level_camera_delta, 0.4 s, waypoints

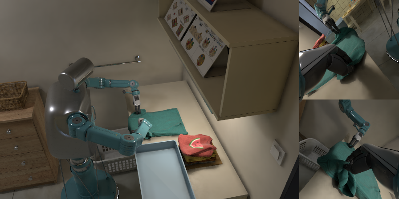R -98 1313 1408, -3 97 23, -14 -23 96, 0, tips 16 42 123, 21 56 125, 4 54 124. L -140 1364 1662, 3 99 -10, -28 11 96, 1, tips 16 -41 122, 20 -56 124, 4 -57 124. Base. Camera 1378, -2 60 80, 100 3 0

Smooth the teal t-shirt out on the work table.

R496507522504500500500t501512495i499490496m500498499 L500503500500500500499t501491496i500508497m500503499 B500500500
